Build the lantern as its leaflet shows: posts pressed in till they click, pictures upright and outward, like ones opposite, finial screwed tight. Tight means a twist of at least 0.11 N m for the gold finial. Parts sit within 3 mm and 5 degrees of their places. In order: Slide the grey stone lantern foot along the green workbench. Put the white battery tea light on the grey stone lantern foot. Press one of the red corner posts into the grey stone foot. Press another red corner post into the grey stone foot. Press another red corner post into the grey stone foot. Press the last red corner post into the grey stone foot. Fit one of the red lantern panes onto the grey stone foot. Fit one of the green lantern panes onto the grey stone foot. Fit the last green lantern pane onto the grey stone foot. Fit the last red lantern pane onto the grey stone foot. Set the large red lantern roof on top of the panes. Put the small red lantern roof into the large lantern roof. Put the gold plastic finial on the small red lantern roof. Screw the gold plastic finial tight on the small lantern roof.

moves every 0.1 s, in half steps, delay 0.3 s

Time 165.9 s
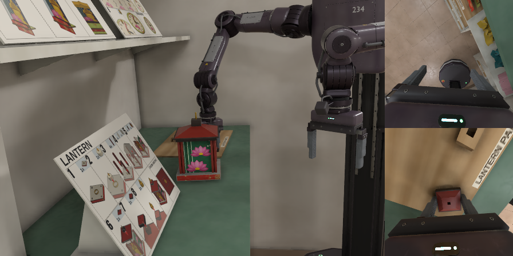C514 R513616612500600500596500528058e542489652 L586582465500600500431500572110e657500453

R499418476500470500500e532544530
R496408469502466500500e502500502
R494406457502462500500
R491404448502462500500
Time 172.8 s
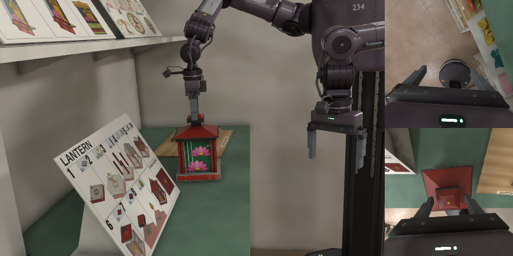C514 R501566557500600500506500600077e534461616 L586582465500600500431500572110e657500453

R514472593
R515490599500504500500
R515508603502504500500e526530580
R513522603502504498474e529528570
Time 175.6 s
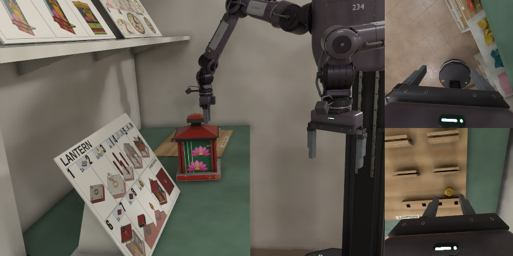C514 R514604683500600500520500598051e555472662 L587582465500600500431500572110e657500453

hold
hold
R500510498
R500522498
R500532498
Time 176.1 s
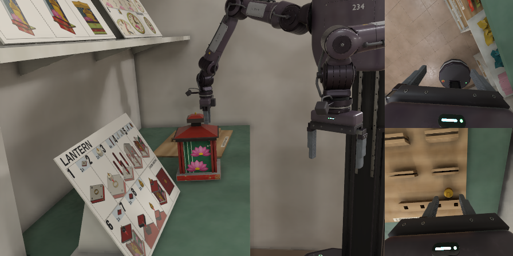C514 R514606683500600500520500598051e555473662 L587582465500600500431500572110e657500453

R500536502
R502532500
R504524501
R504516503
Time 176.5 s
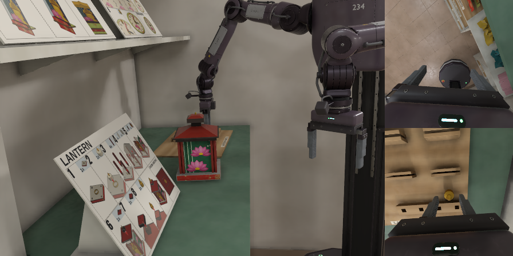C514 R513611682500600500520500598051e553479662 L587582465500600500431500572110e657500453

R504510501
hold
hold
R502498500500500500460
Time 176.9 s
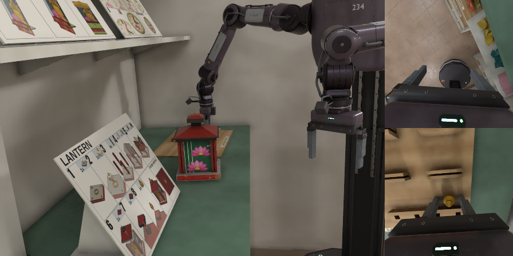C514 R513617683500600500520500598051e552483662 L587582465500600500431500572110e657500453

R502498500500500500460
R504498501500500500460
R504498501500500500460
R502498500500500502471
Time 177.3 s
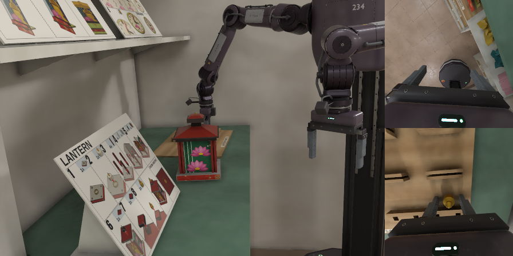C514 R513617683500600500520500598044e552483662 L587582465500600500431500572110e657500453

hold
R502498498500500500500
hold
hold
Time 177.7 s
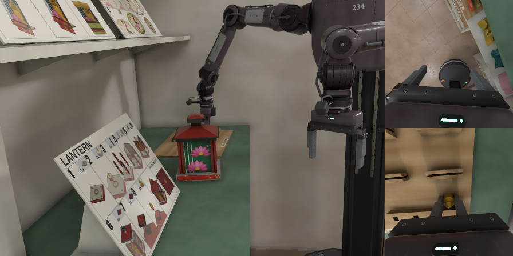C514 R513617683500600500520500598027e552483662 L587582465500600500431500572110e657500453

hold
R504486501500498500500
R503474496500494500500
R500464488500484500500
R499458478500474500500
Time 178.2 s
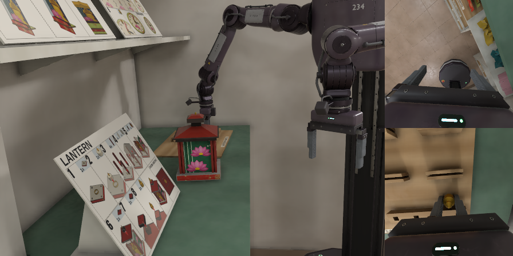C514 R513617682500600500520500598027e552482662 L586582465500600500431500572110e657500453

R497452461500468500500
R495448445500466500500
R491448432500464500500
R490448424500462500500
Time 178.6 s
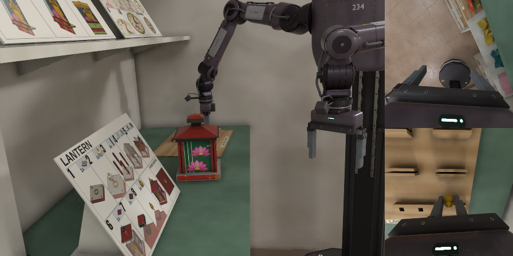C514 R512608677500600500502500600027e553474661 L587582465500600500431500572110e657500453

R489448418500462500500
R487446414500464500500
R485446411500464500500
R485448411500464500500e499484490
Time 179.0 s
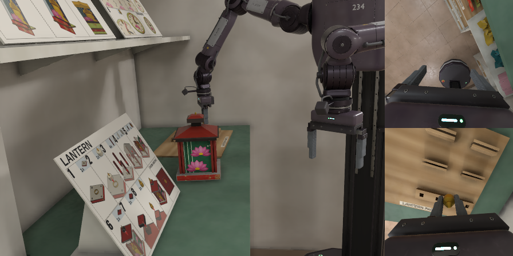C514 R510598663500600500478499597027e555464658 L587582465500600500431500572110e657500453

R488454408500464498500
R488460406500464500500
R493466400500462500500
R495468397500462500500
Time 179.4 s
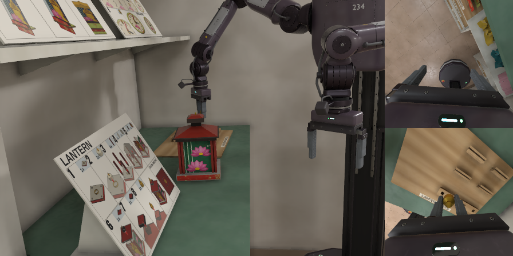C514 R506586641500600501449499586027e555459656 L587582465500600500431500572110e657500453

R498468395500464500500
R500466395500464500500
R501466397498464498500
R501468399498464498500e464504455
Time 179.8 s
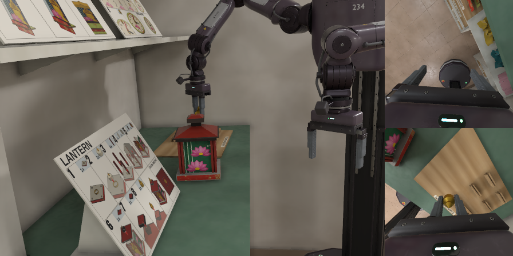C514 R504579619500600501426499568027e551460652 L586582465500600500431500572110e657500453

R499468397500464500500
R498466395500462502500
R498462393498462500500
R500460395498464500500
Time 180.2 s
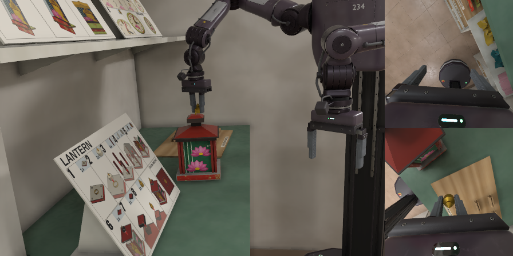C514 R503573599500600501412500548027e544461643 L586582465500600500431500572110e657500453

R501464399500464500500
R500468407500466500500
R500472423498472500500
R500478439498476500500e490506456
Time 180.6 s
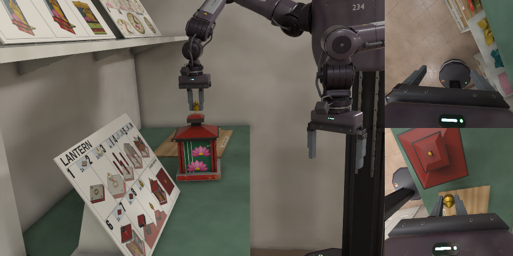C514 R502565576500600501402500521027e540454625 L586582465500600500431500572110e657500453

R500486456498482500500e486518472
R502492470500488500500e487518478
R503496480500492500500e490512481
R504504488500494500500
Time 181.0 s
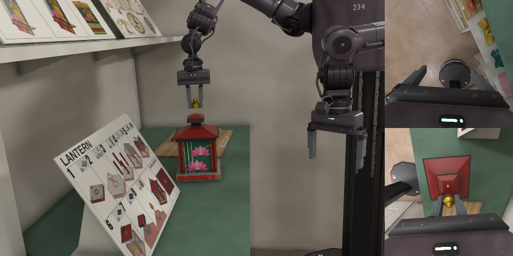C514 R501560559500600501400500499027e538454615 L587582465500600500431500572110e657500453

R503506494
R502508500
R504506503
R504506503
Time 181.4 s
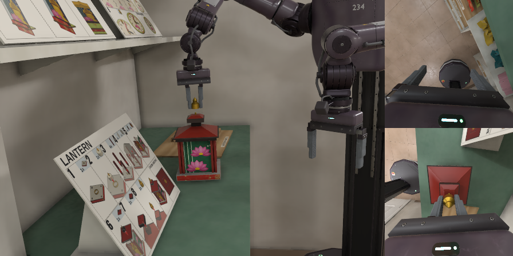C514 R501561556500600501400500494027e536455613 L587582465500600500431500572110e657500453

hold
hold
hold
R502498500
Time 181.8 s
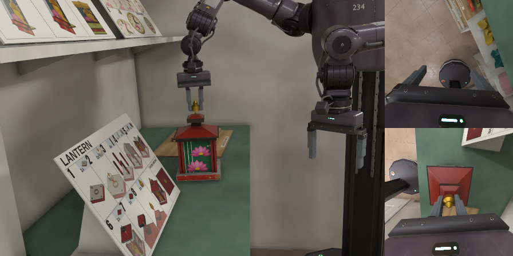C514 R501562556500600501400500494027e536456613 L587582465500600500431500572110e657500453

R502500500
R502504500
R502508502
R502510502
R502510502
R502506500500500502500
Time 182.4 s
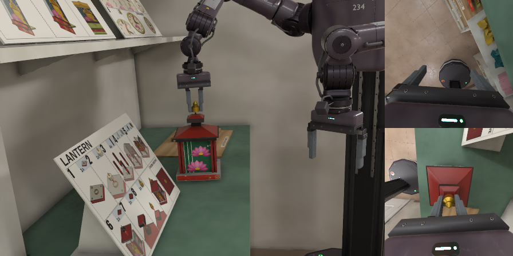C514 R501563555500600501400500494027e536457612 L587582465500600500431500572110e657500453

R502498500500500500500
hold
hold
hold
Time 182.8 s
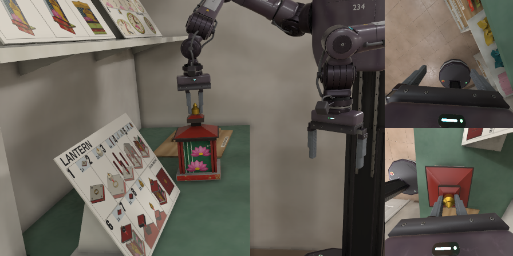C514 R501564556500600501400500494027e535457612 L587582465500600500431500572110e657500453

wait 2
R504498503500510500500
R502500502500534502500
R502500502500558502500
R504502503500578502500
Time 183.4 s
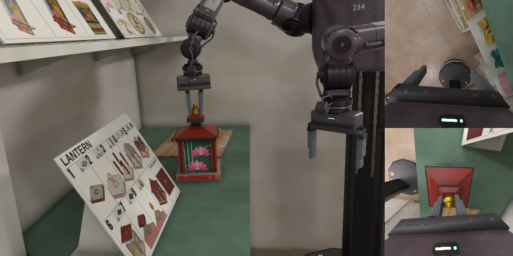C514 R501564555500600501400500497027e535457612 L587582465500600500431500572110e657500453

R504502503500588502500
R504502501500590502500
R504502501500590502500
R504502503500590502500
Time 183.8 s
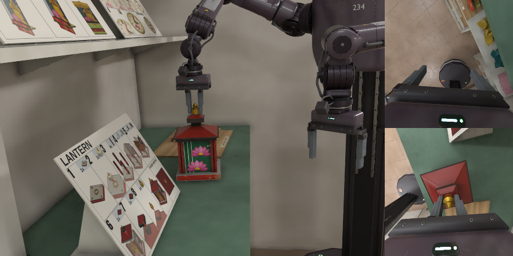C514 R501564556500600501409500542027e534460614 L587582465500600500431500572110e657500453

R504502501500590502500
R504500501502592500500
R504500501500592500500
R504502501500590502500
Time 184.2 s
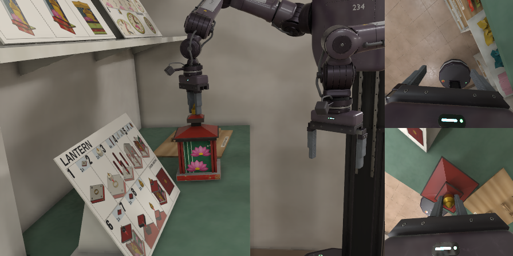C514 R501564556500600500465500594027e533463616 L587582465500600500431500572110e657500453

R504502501502590500500
R504500501500590500500
R504500501500590500500
R504502499500590500500
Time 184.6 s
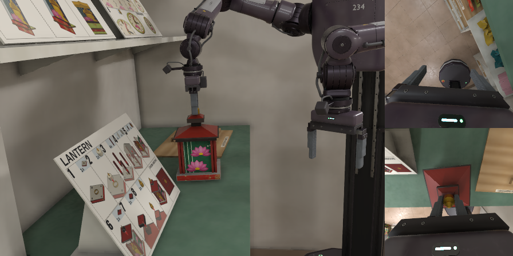C514 R501565556500600500524500597027e532466617 L587582465500600500431500572110e657500453

R504502499500592502500
R504500499500590502500
R504500499500590500500
R502500498500590500500
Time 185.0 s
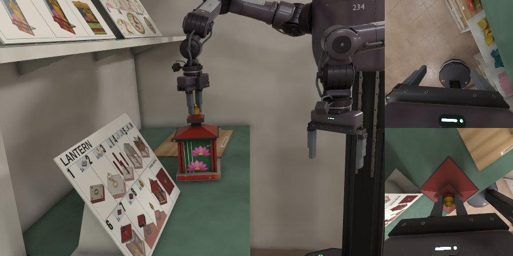C514 R501565556500600501586500552027e531469618 L587582465500600500431500572110e657500453

R502502498500592502500
R502500500500590502500
R502500500500590502500
R502500498500592502500
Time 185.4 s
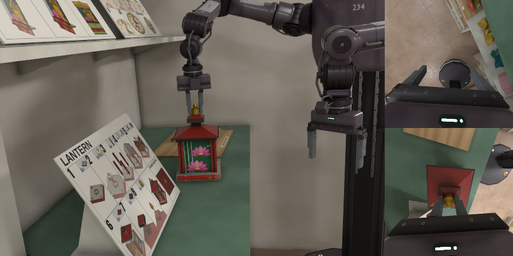C514 R501565556500600501599500485027e531471619 L587582465500600500431500572110e657500453

R502502500500592502500
R500500500500586502500
R500500500500574502500
R500500500500556502500
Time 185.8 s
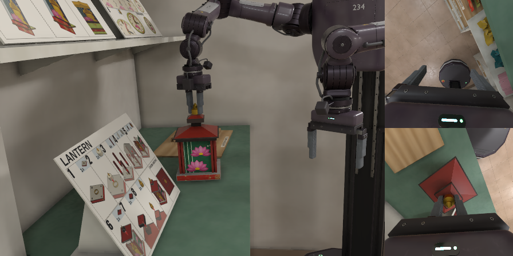C514 R501565556500600501573500432027e530473620 L587582465500600500431500572110e657500453

R502500500502530502500
hold
hold
R500500502500498502514
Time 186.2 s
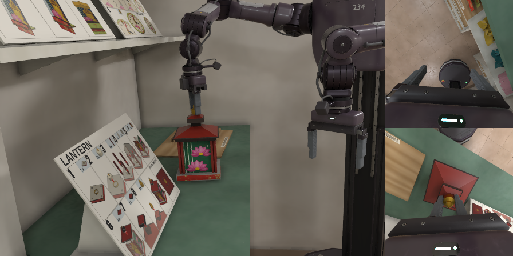C514 R501565556500600500532500405027e530474620 L587582465500600500431500572110e657500453

R498500502500494502511
R498500502500472502500e504476486
R498500500500446502500e509454477
R500498500500422502500e511454475
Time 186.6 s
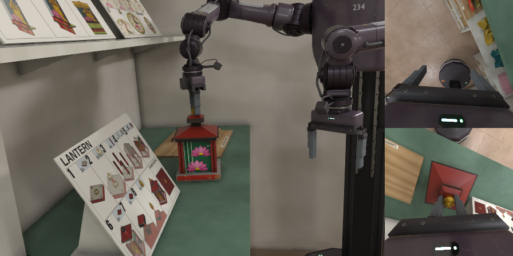C514 R501565556500600500531500405027e530474620 L587582465500600500431500572110e657500453

R504496503500404502500
R506496503500398500500
R504498501502396500500
R502498500502396502500
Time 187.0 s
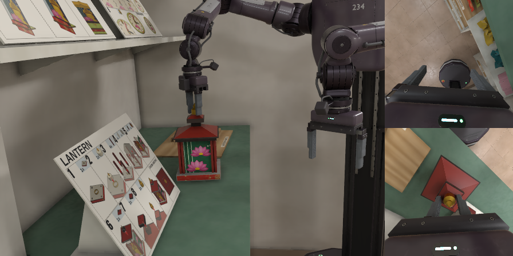C514 R500565556499600500570500428038e533465618 L586583465500600500431500572110e657500453

R504500501500398500500
R502498500500398500500e502492486
R502498502500396500500
R504498503500396500500
